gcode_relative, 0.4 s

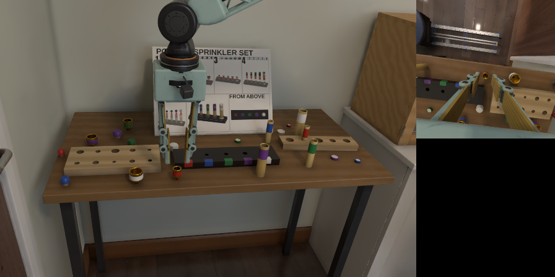R 968 -266 889, 0 0 -100, 100 0 0, 39. Base. Camera 1047 510 1368, -18 -86 -48, -98 17 6

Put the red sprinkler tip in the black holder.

G91 G1 X0.0 Y0.0 Z-12.4
